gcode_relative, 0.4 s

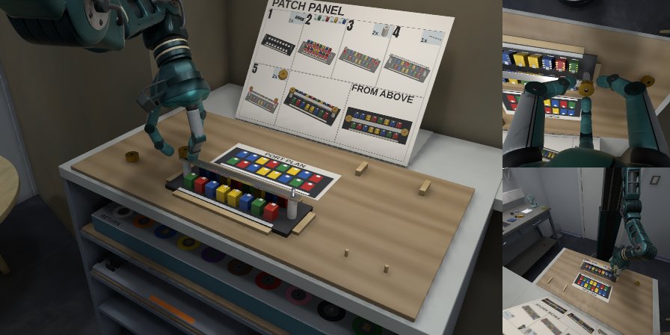R 529 -95 79, 0 0 -100, 76 65 0, 37, tips 0 -27 152, 24 14 152, -23 13 152. Base. Camera -177 -289 464, 86 9 -51, 10 -99 0

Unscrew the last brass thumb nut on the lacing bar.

G91 G1 X-0.5 Y-0.4 Z-2.9 A0.0 B0.0 C0.0 S25.2
M100 (thumb) 0.0 7.5 0.4
M100 (index) -4.8 -2.9 0.1
M100 (middle) 5.8 -3.2 0.3
